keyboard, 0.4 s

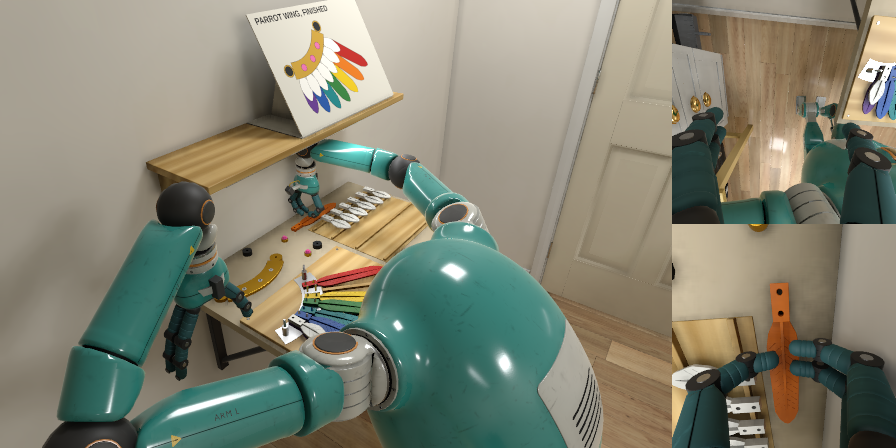R -102 753 1259, -3 100 0, -79 -2 61, 9, tips 0 -14 129, 12 13 131, -12 13 131. L -203 539 530, 0 100 0, 58 0 82, 126, tips 0 75 145, 12 -74 147, -12 -74 147. Base. Camera 774, -1 53 85, 100 2 0

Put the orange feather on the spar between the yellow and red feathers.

R> f14
